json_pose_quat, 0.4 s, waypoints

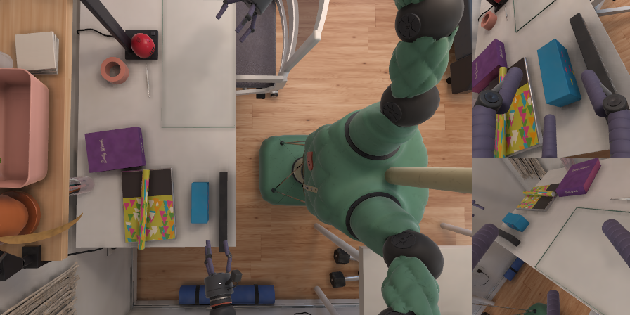R 454 -443 986, 63 73 -25, 76 -65 2, 102. L 510 228 922, 17 -85 -50, -98 -7 -20, 65. Camera 453 -32 1761, -2 -3 -100, -100 0 2
{"right": {"position": [0.454, -0.443, 0.986], "rotation": [0.250, -0.716, -0.334, -0.559], "gripper": 0.102}, "left": {"position": [0.510, 0.228, 0.922], "rotation": [0.271, 0.598, -0.626, 0.421], "gripper": 0.065}}

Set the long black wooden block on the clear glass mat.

{"right": {"position": [0.454, -0.444, 0.985], "rotation": [0.250, -0.716, -0.334, -0.560]}, "left": {"position": [0.483, 0.152, 0.840], "rotation": [0.198, 0.461, -0.793, 0.346], "gripper": 0.056}}
